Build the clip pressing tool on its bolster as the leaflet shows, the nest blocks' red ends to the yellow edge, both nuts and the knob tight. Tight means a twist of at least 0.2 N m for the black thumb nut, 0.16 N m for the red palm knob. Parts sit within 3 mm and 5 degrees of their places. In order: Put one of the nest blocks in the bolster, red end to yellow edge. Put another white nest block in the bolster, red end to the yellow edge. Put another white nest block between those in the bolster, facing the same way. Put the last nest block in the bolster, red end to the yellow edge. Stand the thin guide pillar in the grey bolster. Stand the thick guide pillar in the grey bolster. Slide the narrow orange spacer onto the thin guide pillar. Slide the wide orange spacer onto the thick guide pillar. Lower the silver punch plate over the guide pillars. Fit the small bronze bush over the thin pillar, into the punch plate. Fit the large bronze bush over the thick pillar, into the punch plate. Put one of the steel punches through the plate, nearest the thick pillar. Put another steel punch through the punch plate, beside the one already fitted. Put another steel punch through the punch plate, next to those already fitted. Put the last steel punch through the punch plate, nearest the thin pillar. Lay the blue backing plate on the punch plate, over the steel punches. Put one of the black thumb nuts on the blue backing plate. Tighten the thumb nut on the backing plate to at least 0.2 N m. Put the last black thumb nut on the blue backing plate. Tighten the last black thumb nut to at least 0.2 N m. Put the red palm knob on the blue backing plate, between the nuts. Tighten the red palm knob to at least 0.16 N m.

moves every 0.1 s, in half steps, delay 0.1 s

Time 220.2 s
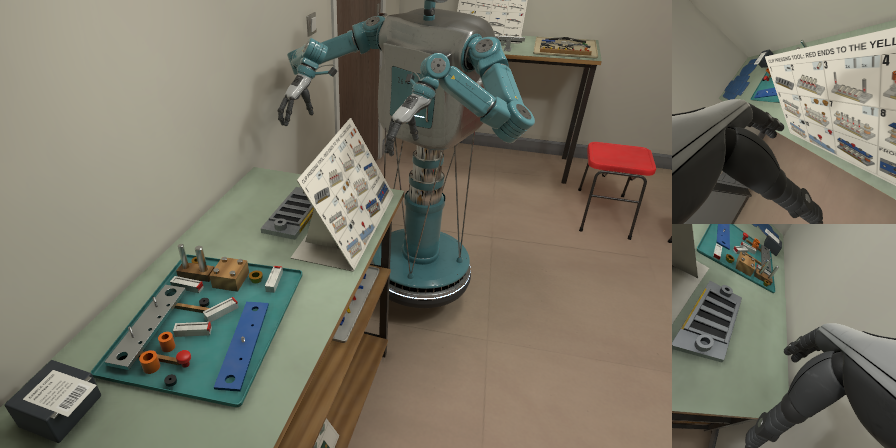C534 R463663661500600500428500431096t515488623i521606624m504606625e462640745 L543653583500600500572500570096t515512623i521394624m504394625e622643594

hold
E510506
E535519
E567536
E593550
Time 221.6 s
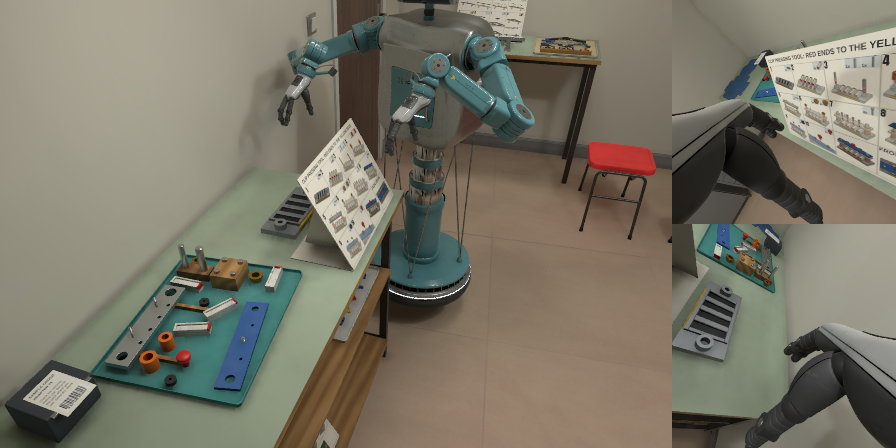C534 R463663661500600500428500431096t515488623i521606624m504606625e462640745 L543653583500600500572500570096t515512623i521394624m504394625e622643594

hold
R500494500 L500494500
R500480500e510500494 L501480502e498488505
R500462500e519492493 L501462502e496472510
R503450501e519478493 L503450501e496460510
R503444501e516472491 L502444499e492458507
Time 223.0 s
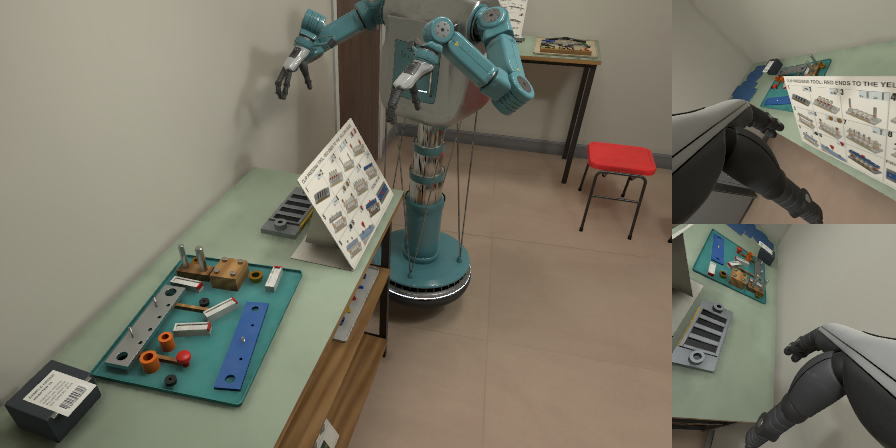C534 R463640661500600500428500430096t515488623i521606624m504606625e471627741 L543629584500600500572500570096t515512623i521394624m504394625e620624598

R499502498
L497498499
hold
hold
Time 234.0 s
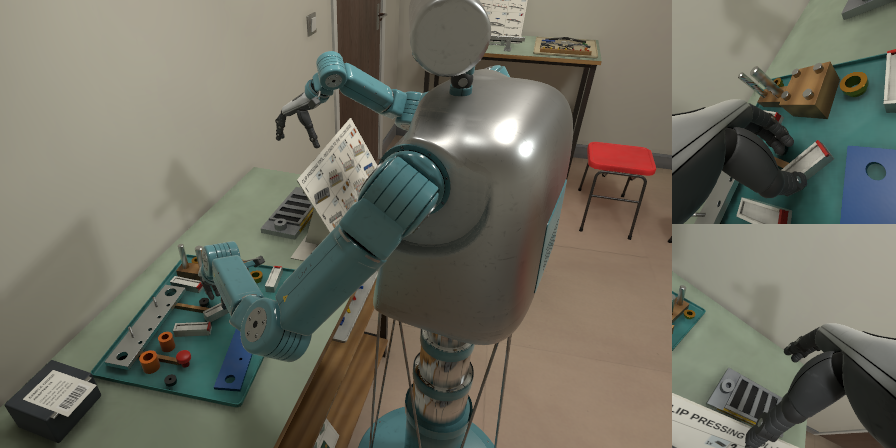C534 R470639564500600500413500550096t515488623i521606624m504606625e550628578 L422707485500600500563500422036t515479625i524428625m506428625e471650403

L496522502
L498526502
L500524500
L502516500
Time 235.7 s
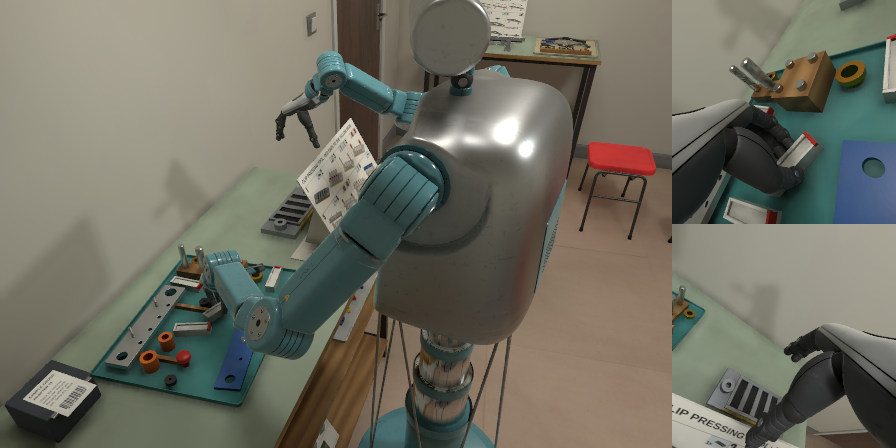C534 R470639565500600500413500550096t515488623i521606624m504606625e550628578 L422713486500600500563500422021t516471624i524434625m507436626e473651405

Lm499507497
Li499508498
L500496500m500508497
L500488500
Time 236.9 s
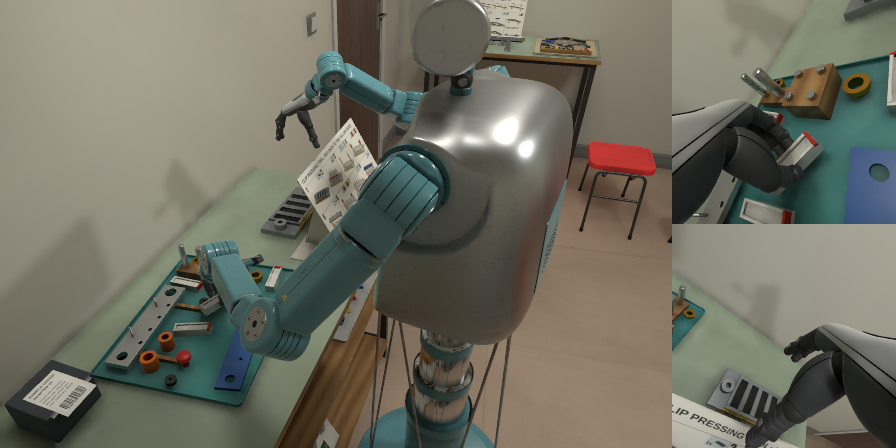C534 R470639565500600500413500550096t515488623i521606624m504606625e550628578 L422706485500600500563499422019t515470624i523435625m507437625e471650403

L500404500
L498382502
L498370502
L500368502
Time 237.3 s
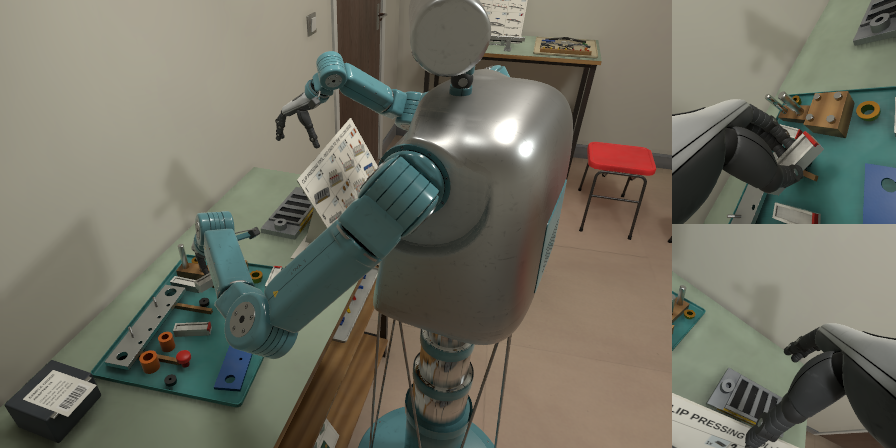C534 R470639564500600500413500550096t515488623i521606624m504606625e550628578 L422684486500600500563500422019t515470624i523435625m507437625e466645400

L502370500
L502372500
L500372500
L498372500
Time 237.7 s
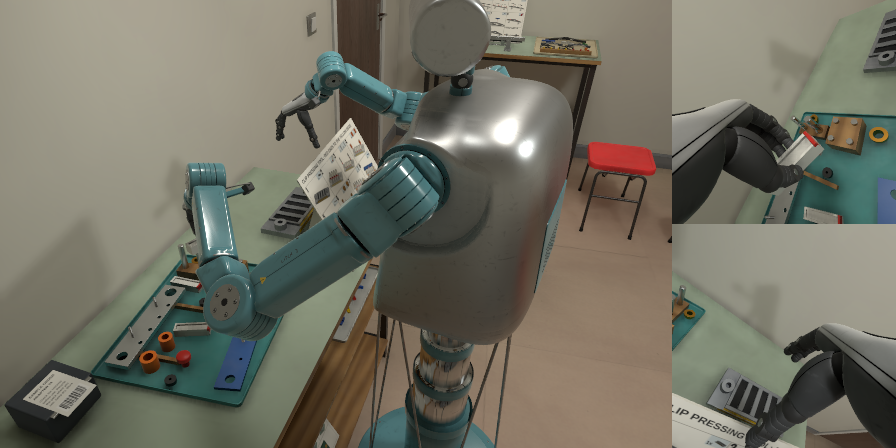C534 R470639564500600500413500550096t515488623i521606624m504606625e550628578 L422653485500600500563500423019t515470624i523435625m507437625e457633403

L500372502
L502372502
L500372500
L496372498
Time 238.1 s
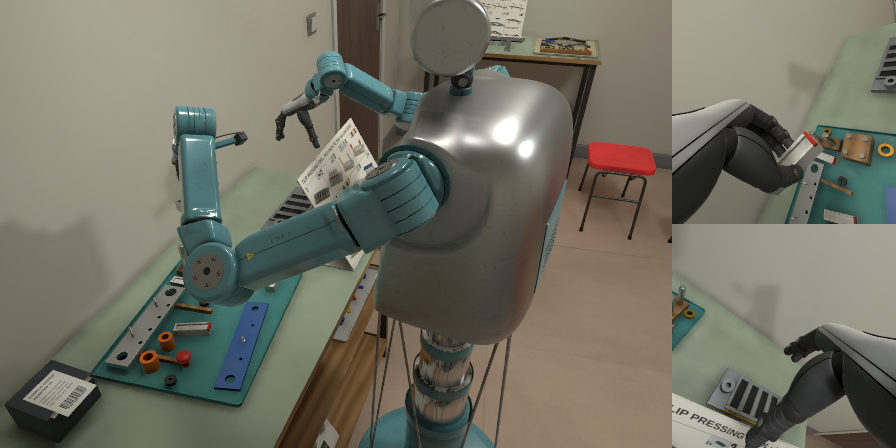C534 R470639565500600500413500550096t515488623i521606624m504606625e550628578 L422625485500600500563500422019t515470624i523435625m507437625e450620410

L496374500e473414529
L498380500e477396508
L500404500e486408499
L502432500e494434497
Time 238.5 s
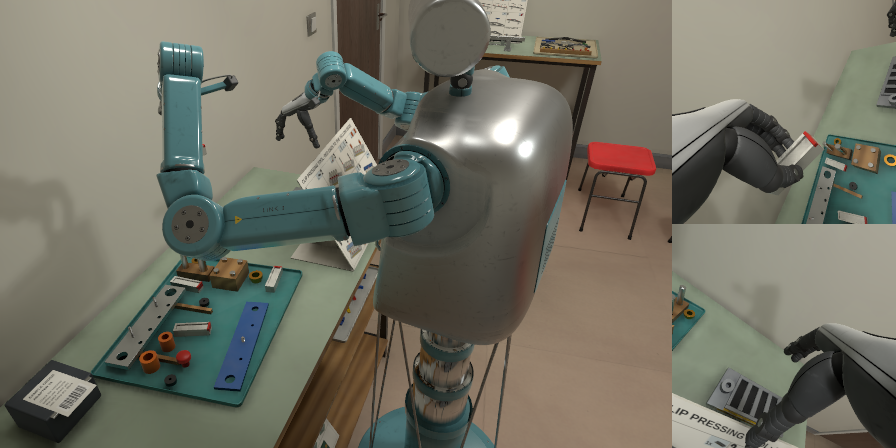C534 R470639565500600500413500550096t515488623i521606624m504606625e549628578 L422603486500600500563500422019t515470624i523435625m507437625e446605414

L500466500e498466498
L498488500
hold
hold
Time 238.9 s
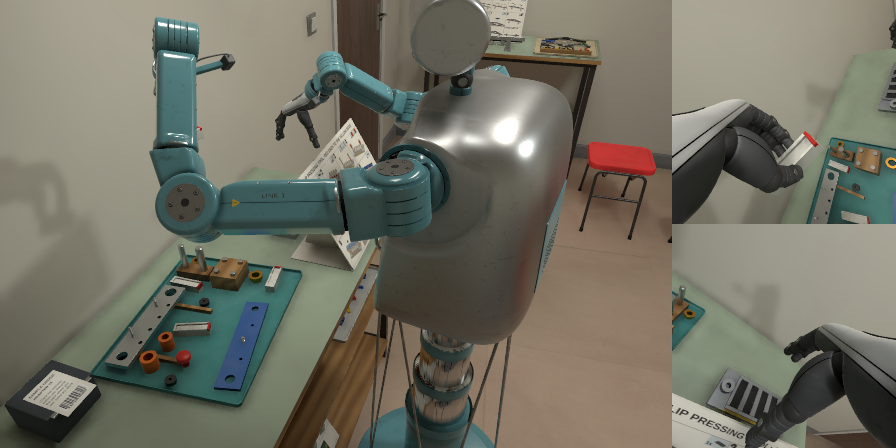C534 R470639565500600500413500550096t515488623i521606624m504606625e550628578 L422596485500600500563499422019t515470624i523435625m507437625e445596413

hold
B500500494
B499501484
B499502473
B498503462
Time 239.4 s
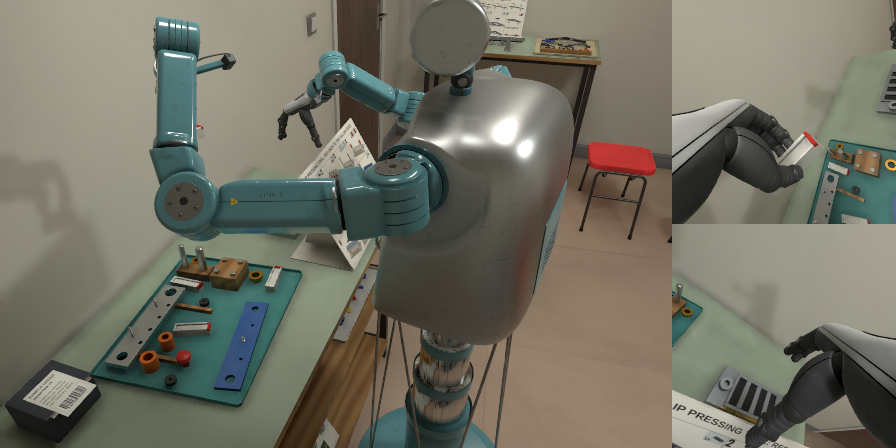C534 R474639567500600500415500553096t515488623i521606624m504606625e555628578 L423596490500600500561500420019t515470624i523435625m507437625e443596418

B498504452
B497505444
B497505437
B497505431
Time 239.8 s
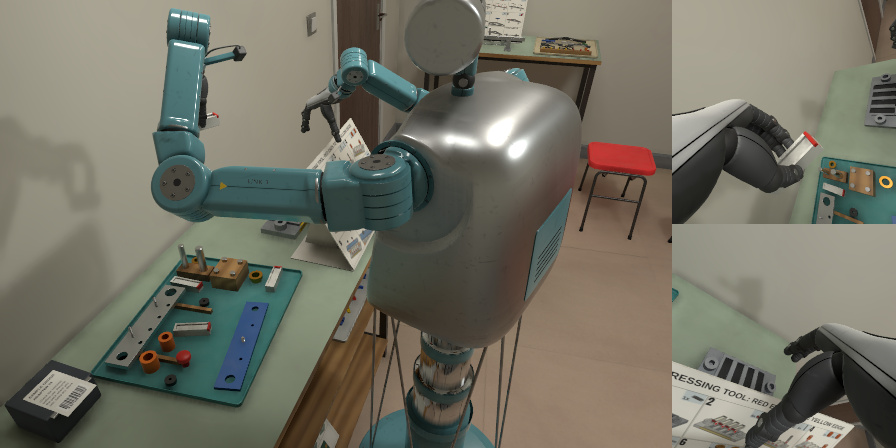C534 R489639576500600500423500564096t515488623i521606624m504606625e569628576 L427596506500600500549499413019t515470624i523435625m507437625e439596431

B497506427
B497506424
B497506424
B497506425
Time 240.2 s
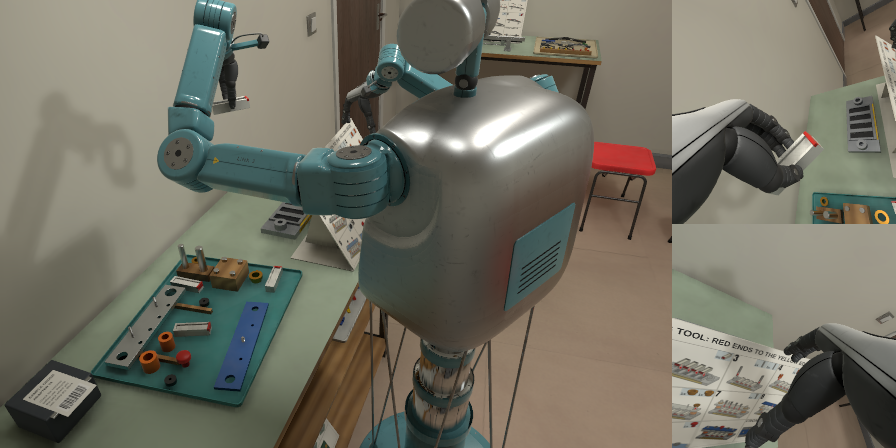C534 R516639586500600500439500579096t515488623i521606624m504606625e594628568 L441596531500600499529499404019t515470624i523435625m507437625e435596456

B497506428
B497505432
B497505438
B497504445
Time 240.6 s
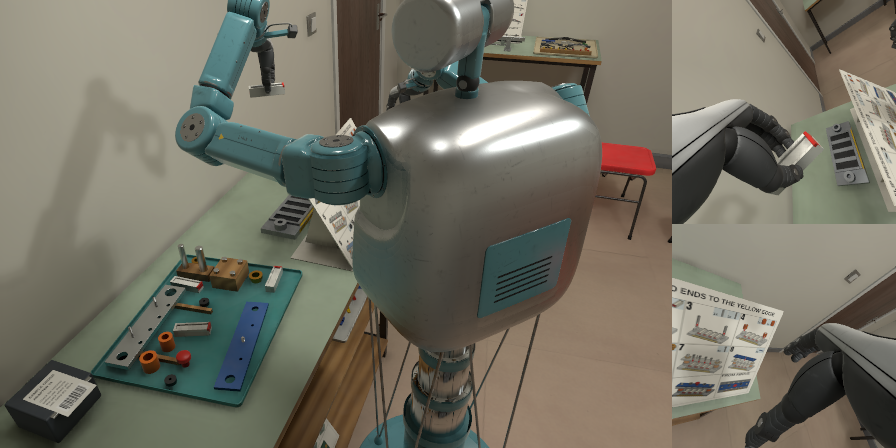C534 R545639589500600500458500591096t515488623i521606624m504606625e617628554 L459596553500600499506499400019t515470624i523435625m507437625e437596481

B498504454
B499503464
B499502475
B499501486
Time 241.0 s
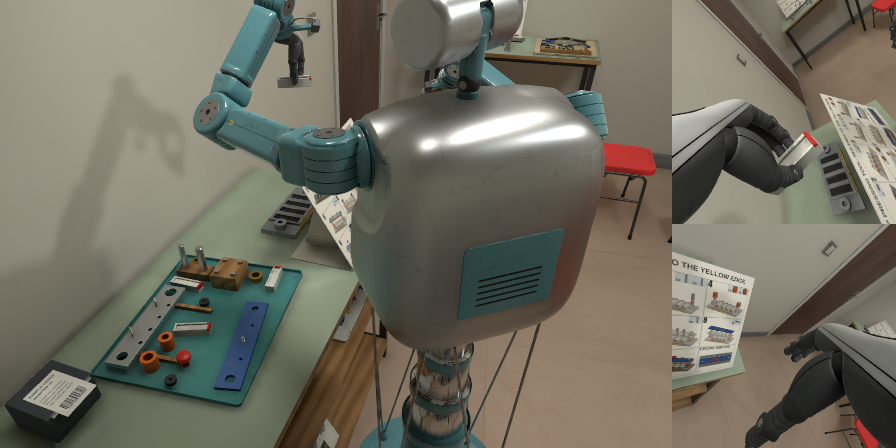C534 R564639588500600500472500596096t515488623i521606624m504606625e630628543 L474596565500600499492499400019t515470624i523435625m507437625e441596497

hold
Lt501485496i500506498m499509496
hold
hold
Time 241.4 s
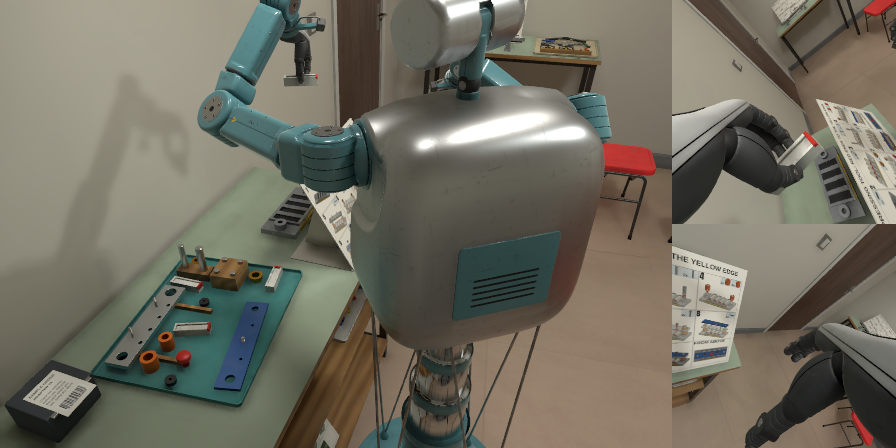C534 R567639588500600500475500597096t515488623i521606624m504606625e632628541 L476596567500600500489500401019t515470624i523435625m507437625e442596499

hold
hold
R500506500 L500506500
R500516500e494524501 L499516502e503520505
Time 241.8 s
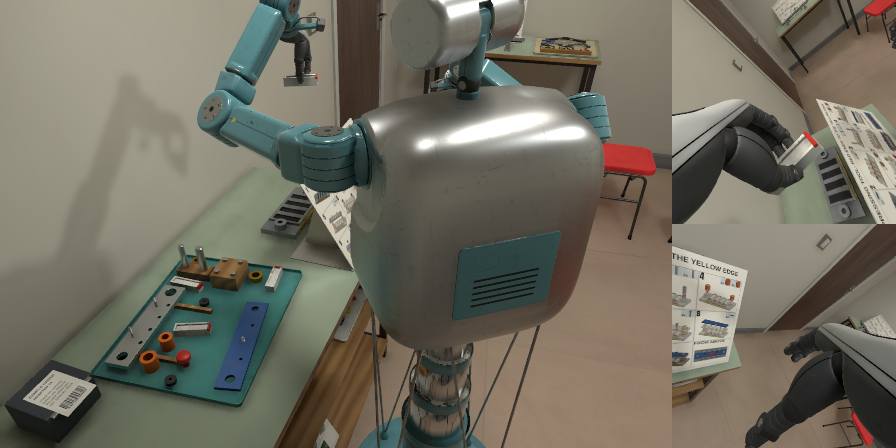C534 R567639588500600500475500597096t515488623i521606624m504606625e632628541 L476596567500600500489500401019t515470624i524435625m506437625e442596499

R500528500e490542502 L499528502e504538511
R499540502e489554504 L500540503e503550512
R500548503e492558501 L500548503e500554510
R500558500e494562498 L500558500e498560506
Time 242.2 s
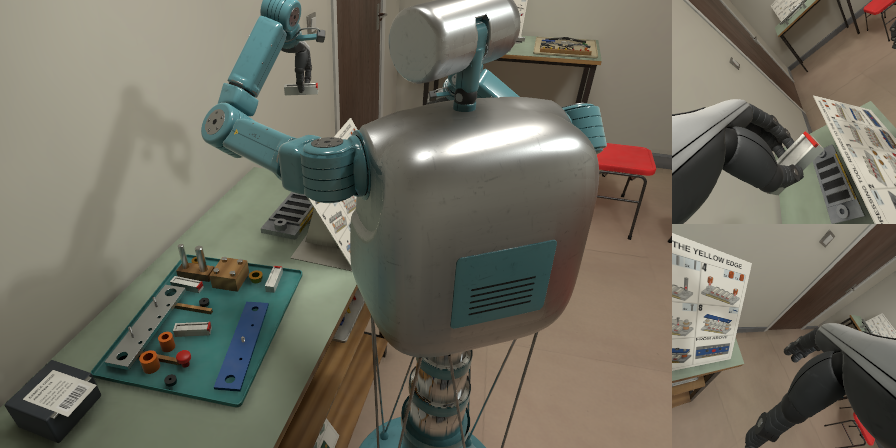C534 R567647588500600500475500597096t515488623i521606624m504606625e631635541 L476604567500600500489500401019t515470624i524435625m506437625e442603501

R500552500e496556499 L500552500e498554506
R500544500e495550503 L500544500e498548509
R500542500e495548506 L500540500e500546510
R500544500498500499500e495550506 L500542500e500546510
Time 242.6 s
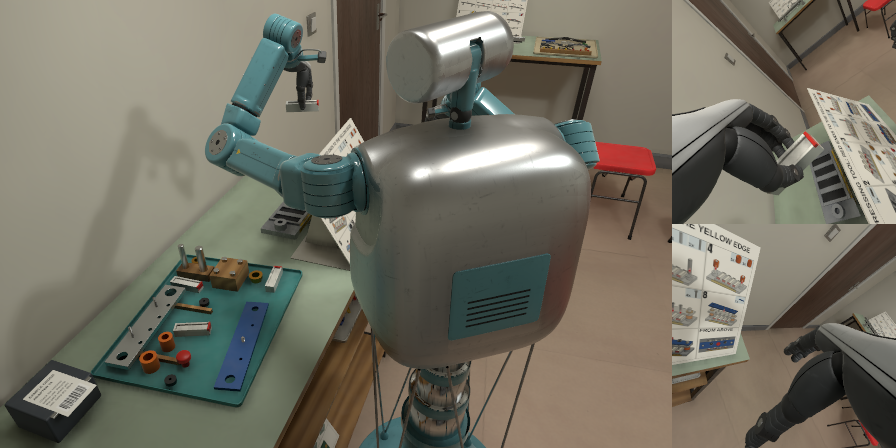C534 R567657588500600500475500597096t515488623i521606624m504606625e630648541 L476615567500600500489500401019t515470624i524435625m506437625e441615502

R500540500e495548506 L500540500498500499500e498544512
R500540500e495548506 L500540500e498544512
R500540500e497548507 L500540500e497544510
R500544500e495552506 L500542500e497546510
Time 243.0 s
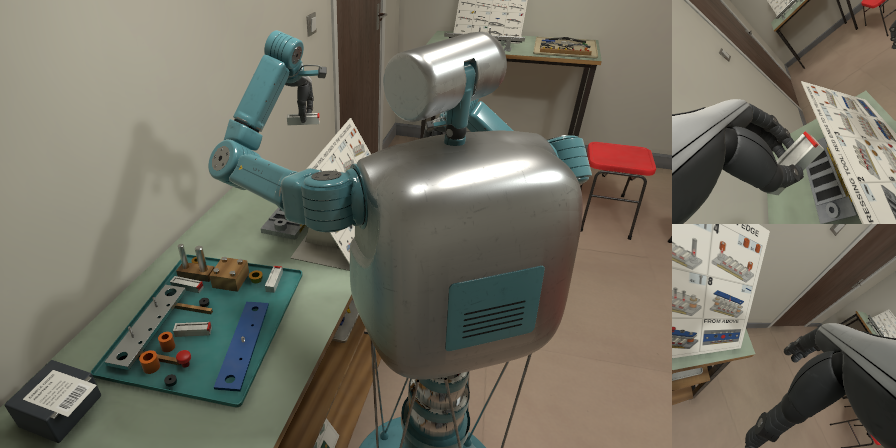C534 R567666588500600500475500597096t515488623i521606624m504606625e629658542 L476624567500600499489499401019t515470624i524435625m506437625e441626504

R500542500e495550506 L500540500e497546510
R500540500e495550506 L500538500e498544512
R500538500e494548508 L500538500e498544512
R500538500e494550508 L501540498e496544512
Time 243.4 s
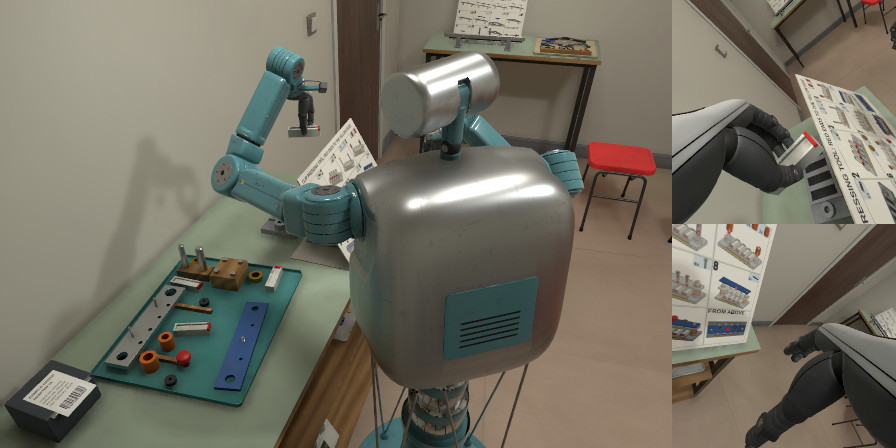C534 R567675588500600500475500597096t515488623i521606624m504606625e628669543 L476632567500600499489499401019t515470624i524435625m506437625e440636506

R500534500e492550509 L501536498e497542513
R501526498e489546514 L500526497e499536517
R500514500502500501500e491530508 L500512497502500501500e500522513
R498502499e493512502
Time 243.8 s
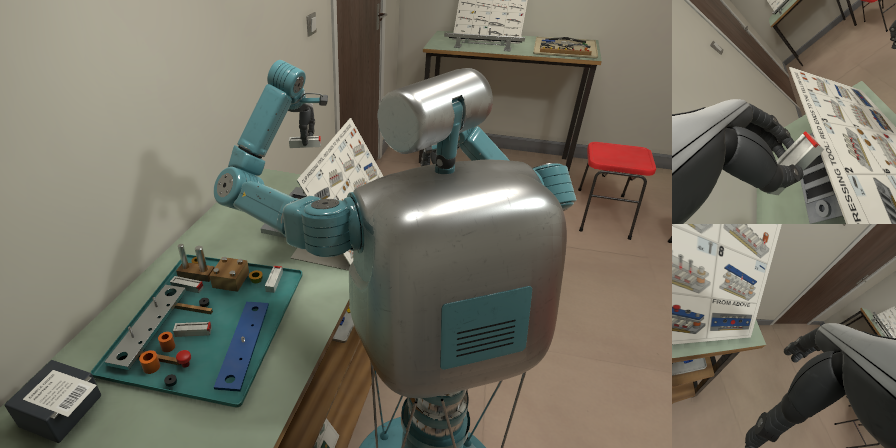C534 R567682588500600500475500597096t515488623i521606624m504606625e626679546 L476639567500600499489499401019t515470624i524435625m506437625e440645509

L501498498
hold
hold
hold
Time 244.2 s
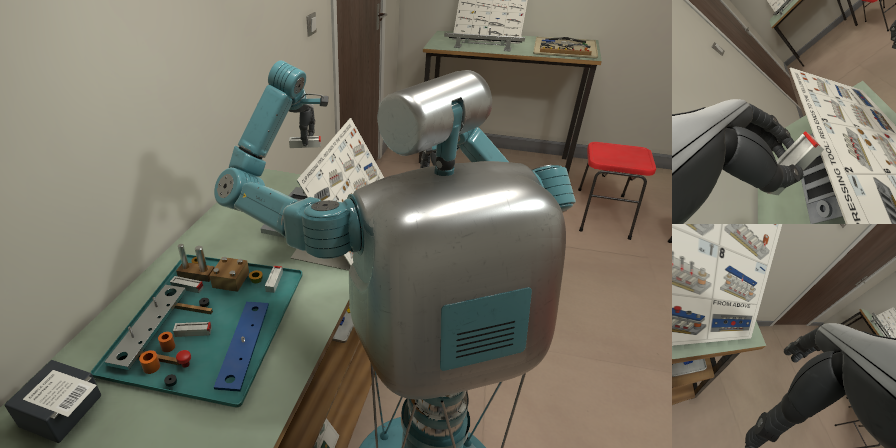C534 R567682588499600500475500597096t515488623i521606624m504606625e625681546 L476639567500600500489500401019t515470624i524435625m506437625e440645510

L492512522500508500500e491494492
L484528546500516500500e483488483
L473552568500520500500e485502483
L470572579503522500500e499522494
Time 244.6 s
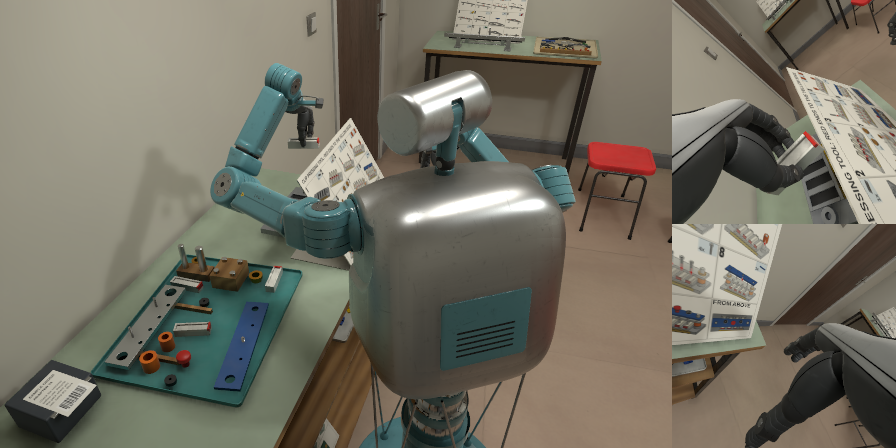C534 R567682588499600500475500597096t515488623i521606624m504606625e625681546 L474643573500600499482499402019t515470624i524435625m506437625e438644508

L473592576503522500500e507540501
L478604569503522500500e516550505
L479608565503520500500e522550508
L480606561503518500500
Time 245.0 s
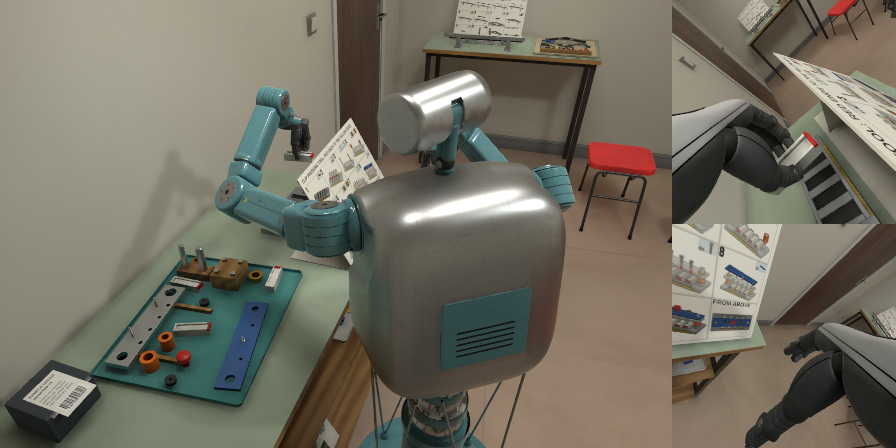C534 R567682588500600500475500597096t515488623i521606624m504606625e625681546 L469663589500600500466500406019t515470624i524435625m506437625e440651508

L481604556502518501500
L481602549502516501500
L487590533503510500500
L492576514
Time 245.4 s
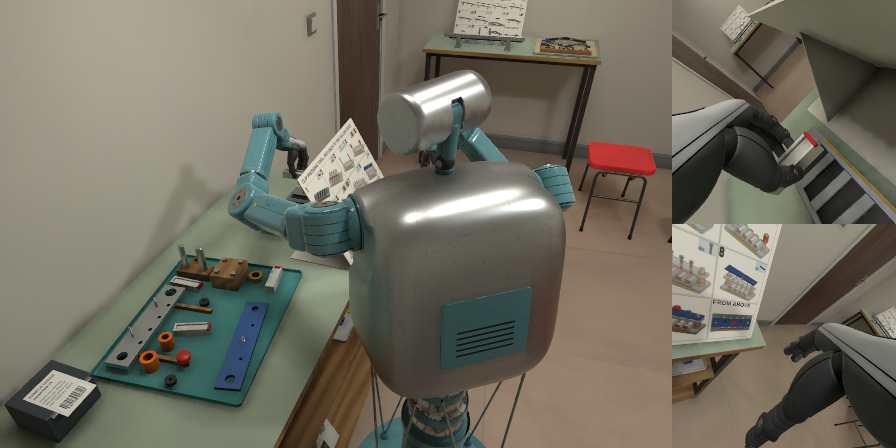C534 R567682588500600500475500597096t515488623i521606624m504606625e625681546 L465686600501600501455501411019t515470624i524435625m506437625e446659512

L497564503
L502558501
L504554501
L502546501
